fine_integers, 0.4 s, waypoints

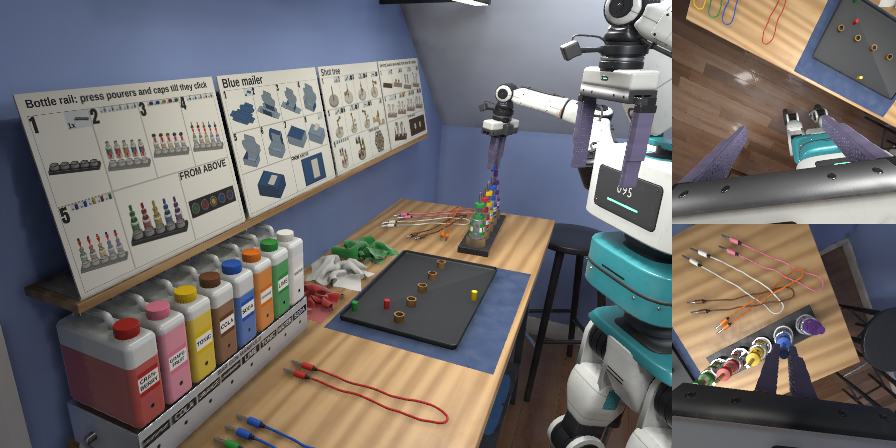R 107 -750 1121, 4 -8 -100, -93 -38 0, 15. L 330 173 1338, 0 0 -100, 0 -100 0, 128. Base. Camera 886 967 1548, -11 -93 -34, -99 12 0
10721,-75046,112053,25665,-17209,1170,1457,33045,17281,133754,31396,19,2,12800,0,0,0

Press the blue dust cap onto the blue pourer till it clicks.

10674,-74917,111354,25681,-17192,1163,765,33047,17192,133760,31403,17,1,12800,-26,-8,-4
